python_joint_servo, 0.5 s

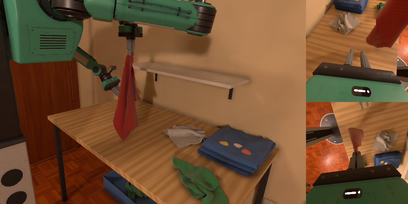R joints 83 31 -79 124 89 -100 2, 432 -71 494, 0 0 -100, 100 0 0, 3. L joints 63 50 -106 106 70 -14 -25, 510 108 224, 25 -70 -66, -97 -20 -15, 22. Torso joints 879. Base. Camera -223 -848 584, 69 65 -32, 69 -72 4
right.servo_j([1.452, 0.535, -1.372, 2.160, 1.555, -1.743, 0.041])
right.gripper.move(0.003)
left.servo_j([1.091, 0.867, -1.843, 1.851, 1.224, -0.237, -0.430])
left.gripper.move(0.022)
torso.move(0.879)
base.move(0.000, 0.000, 0.000)

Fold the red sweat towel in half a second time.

right.servo_j([1.452, 0.535, -1.371, 2.160, 1.556, -1.743, 0.039])
right.gripper.move(0.000)
left.servo_j([0.826, 0.886, -1.410, 1.846, 1.743, -0.636, -1.021])
